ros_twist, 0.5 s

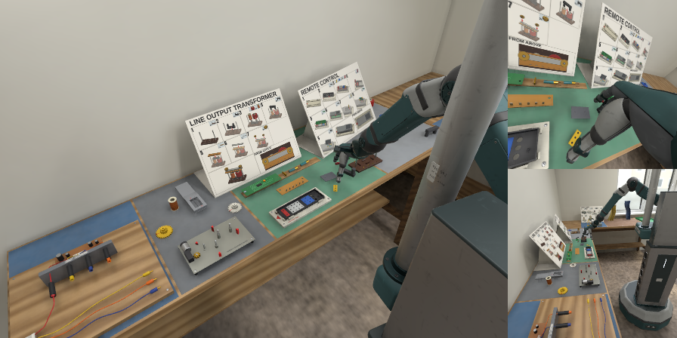R 106 661 88, -24 12 -96, 44 90 0, 71, tips 16 -12 123, 15 104 124, 6 44 74. Base. Camera -435 -75 785, 24 76 -61, 94 -34 -6

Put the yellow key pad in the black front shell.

twist: {linear: {x: -0.002, y: 0.000, z: 0.000}, angular: {x: 0.00, y: 0.00, z: 0.00}}
gripper: {position: 0.071}
thumb: {thumb_x: 0.000, thumb_y: 0.000, thumb_z: 0.000}
index: {index_x: 0.000, index_y: 0.000, index_z: 0.000}
middle: {middle_x: 0.000, middle_y: 0.000, middle_z: 0.000}
cmd_vel: {linear: {x: -0.149, y: 0.009}, angular: {z: -0.232}}
